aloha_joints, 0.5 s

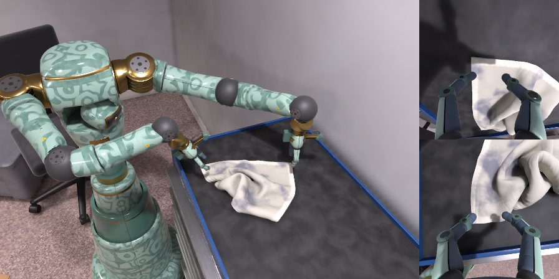R joints 78 -15 -79 81 67 -67 98, 308 277 1013, 5 57 -82, 100 -9 0, 32, tips 0 -22 96, 0 21 96. L joints 64 63 -31 55 -120 107 -43, 387 510 1015, -1 0 -100, 92 -39 0, 32, tips 0 22 96, 0 -21 97. Torso joints 412. Camera 904 80 1646, -71 25 -66, 35 94 -2
[1.108, 1.105, -0.544, 0.962, -2.094, 1.867, -0.744, 0.39, 0.000, 0.022, 0.096, 0.000, -0.021, 0.097, 1.355, -0.263, -1.383, 1.412, 1.173, -1.171, 1.714, 0.39, 0.000, -0.022, 0.096, 0.000, 0.021, 0.096, 0.412]

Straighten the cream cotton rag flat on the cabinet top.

[1.006, 1.111, -0.534, 0.985, -2.060, 1.783, -0.714, 0.39, 0.000, 0.022, 0.096, 0.000, -0.022, 0.097, 1.295, -0.258, -1.429, 1.400, 1.126, -1.124, 1.706, 0.39, 0.000, -0.022, 0.096, 0.000, 0.022, 0.096, 0.412]
